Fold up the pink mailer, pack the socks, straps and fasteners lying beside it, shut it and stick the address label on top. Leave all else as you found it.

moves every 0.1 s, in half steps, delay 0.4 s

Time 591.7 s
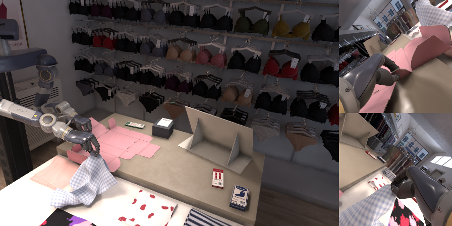C524 R430653472549586486585450486000t519545622i523554624m506554625r490543555l478542550e308597477 L388689569540590482418544537000t515459624i526447626m508447625r490457556l478459551e285682628

R522494504 Lt503473487m499513493
R506496502499500498500
Lm502511494
Lm504508496
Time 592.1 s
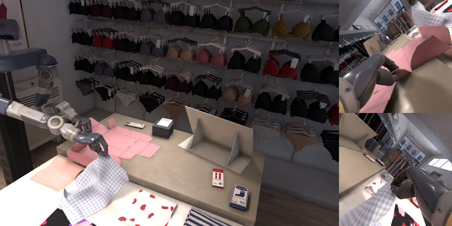C524 R439653472552584484583446487000t519545622i523554624m506554625r490543555l478542550e316600482 L388689568540590482418544537000t514459624i524447626m505447625r490457556l478459551e285682628

Lt504473487m503510495
Lm499514492
hold
Lm498515491
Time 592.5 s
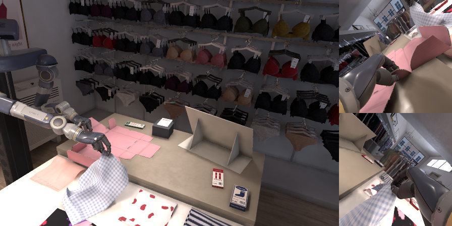C524 R441652472554583484582444487000t519545622i523554624m506554625r490543555l478542550e318601485 L388689568540590482418544537000t514459624i525447626m505447625r490457556l478459551e285682628

hold
hold
Lm497516490
hold
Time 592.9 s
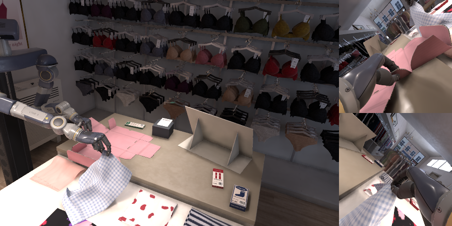C524 R441652472554583484582444487000t519545622i523554624m506554625r490543555l478542550e318601485 L388689569540590482418544537000t515459624i525447626m506446625r490457556l478459551e285682628

Lm498515491
Lt504474487i496513494m500513493
Lm501511494
hold
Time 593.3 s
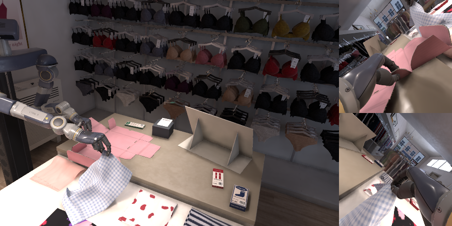C524 R441652472554583484582444487000t519545622i523554624m506554625r490543555l478542550e318601485 L388689568540590482418544537000t515459624i525447626m506447625r490457556l478459551e285682628

Lm500513494
hold
hold
L484496510503500505500
L471490518505500512500
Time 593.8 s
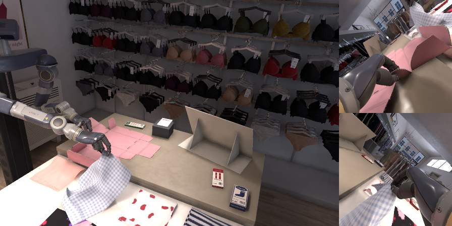C524 R441652472554583484582444487000t519545622i523554624m506554625r490543555l478542550e318601485 L388689568540590482418544537000t515459624i525447626m504446625r490457556l478459551e285682628

L466486523504502514500
L463488524506502514500
L463492524506500514500
L462494522506500514500
L461496524506500514500
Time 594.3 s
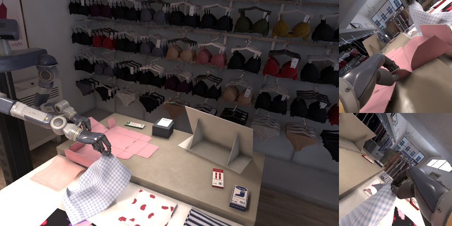C524 R441652472554583484582444487000t519545622i523554624m506554625r490543555l478542550e318601485 L385688570536592484416540538000t515459624i525447626m505446626r490457556l478459551e284682628

L463498526507500512500
L466502523507500512500
L469504520507500512500t504474488i495514494m500514492
L471506518505500512500
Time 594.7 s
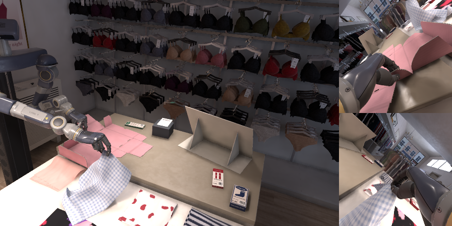C524 R441652472554583484582444487000t519545622i523554624m506554625r490543555l478542550e318601485 L377687575526596488413529540000t515459624i525447625m505446626r490457556l478459551e281680628

L474508517503500509500e485490495
L484504510502500507500t506473487m505510494e492494493
L494502505e502500494
Lm503511494e504504499
